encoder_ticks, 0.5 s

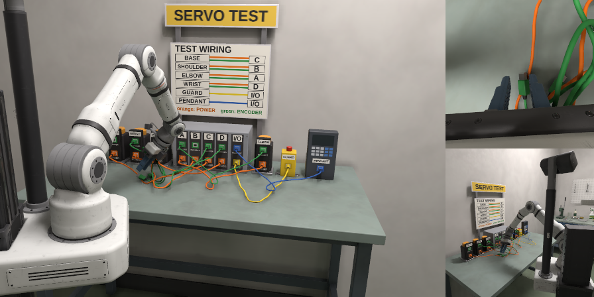R joints -61 48 92 43 58 -113, 224 555 61, -57 18 -80, 52 83 -19, 28. Torso joints 535. Base. Camera 198 -933 557, 23 94 -27, 97 -23 2
1359,2589,3091,2541,2711,760,28,535,0,0,2048

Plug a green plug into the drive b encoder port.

1367,2638,3086,2564,2690,715,28,535,0,0,2048
